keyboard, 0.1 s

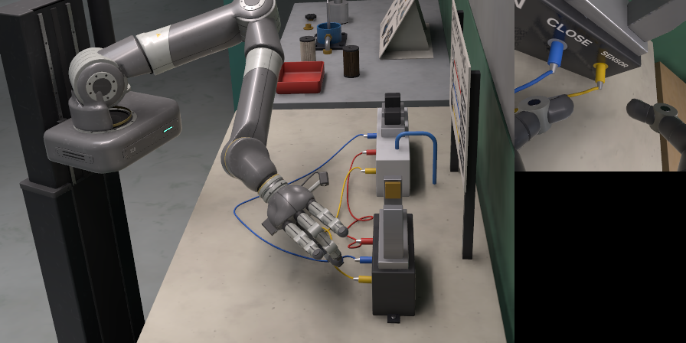R 86 876 1348, 61 55 -57, -8 -67 -74, 54, tips 0 -40 163, 30 125 157, 0 38 165, -30 125 157. Base. Camera 962, -4 45 89, 100 8 0

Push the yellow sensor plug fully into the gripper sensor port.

esc
